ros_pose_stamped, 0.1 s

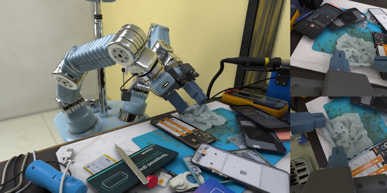R 664 -66 806, 20 63 -75, 96 -28 1, 1. L 654 28 805, 86 5 -50, 6 -100 0, 1. Camera 1040 -453 1031, -76 54 -35, 57 82 2
right_pose: {position: {x: 0.6635, y: -0.0660, z: 0.8056}, orientation: {x: -0.747, y: -0.562, z: -0.288, w: 0.207}}
right_gripper: {position: 0.0013}
left_pose: {position: {x: 0.6545, y: 0.0282, z: 0.8049}, orientation: {x: -0.867, y: -0.025, z: -0.498, w: 0.014}}
left_gripper: {position: 0.0008}

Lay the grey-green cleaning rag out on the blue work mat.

right_pose: {position: {x: 0.6673, y: -0.0668, z: 0.8158}, orientation: {x: -0.748, y: -0.553, z: -0.307, w: 0.201}}
right_gripper: {position: 0.0000}
left_pose: {position: {x: 0.6606, y: 0.0288, z: 0.8148}, orientation: {x: -0.880, y: -0.025, z: -0.474, w: 0.014}}
left_gripper: {position: 0.0000}
